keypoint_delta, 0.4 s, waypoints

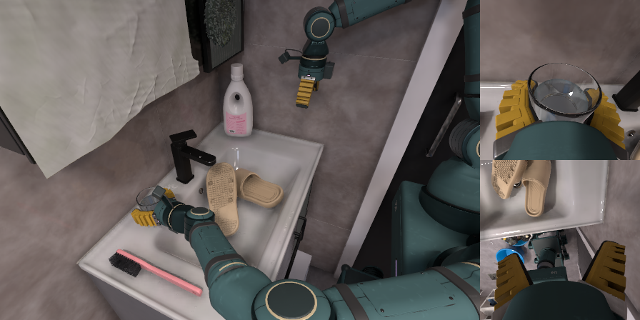R 191 335 715, 0 100 0, 42 0 91, 87. L -260 544 500, -80 23 56, 57 0 82, 66. Camera 613, -1 62 79, 100 2 0

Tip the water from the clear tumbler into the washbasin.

R500500500 L547497480485499479514499521
